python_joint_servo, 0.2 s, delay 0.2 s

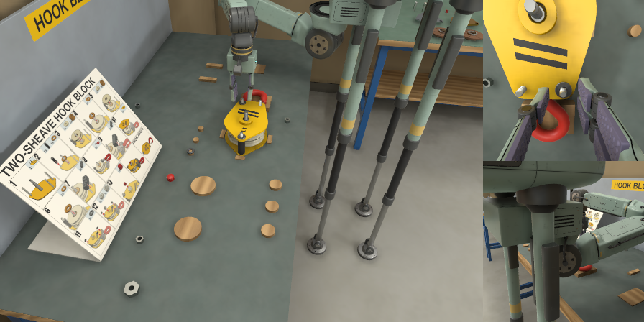R joints 21 103 -70 127 -68 97 20, 477 251 942, 0 0 -100, 100 -1 0, 37. Torso joints 617. Base. Camera 300 1260 1603, 13 -72 -68, -99 -17 0
arm.servo_j([0.371, 1.798, -1.229, 2.211, -1.182, 1.700, 0.341])
arm.gripper.move(0.037)
torso.move(0.617)
base.move(0.000, 0.000, 0.000)

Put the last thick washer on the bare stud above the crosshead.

arm.servo_j([0.188, 1.827, -1.316, 1.939, -1.236, 1.709, 0.245])
arm.gripper.move(0.041)
